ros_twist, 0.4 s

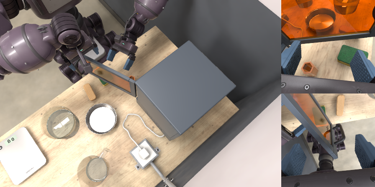R 549 -120 326, 0 0 -100, 0 -100 0, 94. L 573 3 158, 33 -84 -42, -94 -24 -26, 94. Camera 957 -176 997, -23 19 -95, 64 77 0

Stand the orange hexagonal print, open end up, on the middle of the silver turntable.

right_twist: {linear: {x: 0.000, y: 0.000, z: 0.000}, angular: {x: 0.00, y: 0.00, z: 0.00}}
right_gripper: {position: 0.094}
left_twist: {linear: {x: 0.011, y: 0.064, z: -0.061}, angular: {x: -0.21, y: 0.31, z: 0.70}}
left_gripper: {position: 0.094}
